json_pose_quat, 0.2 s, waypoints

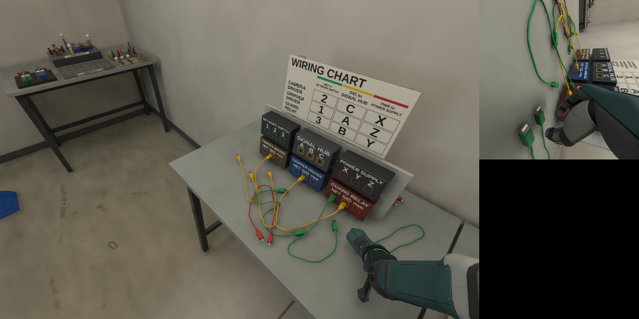R 496 350 50, 71 -7 -71, 10 99 1, 15, tips 15 25 124, 15 68 125, 7 44 74. Base. Head 60 41. Camera -18 246 708, 37 65 -66, 87 -50 0
{"arm": {"position": [0.496, 0.350, 0.050], "rotation": [0.383, 0.050, 0.922, -0.017], "gripper": 0.015, "thumb": [0.015, 0.025, 0.124], "index": [0.015, 0.068, 0.125], "middle": [0.007, 0.044, 0.074]}, "base": [0.000, 0.000, 0.000], "head": [1.050, 0.723]}

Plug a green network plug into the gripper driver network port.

{"arm": {"position": [0.502, 0.350, 0.037], "rotation": [0.389, 0.048, 0.920, -0.019], "gripper": 0.016}, "head": [1.049, 0.723]}
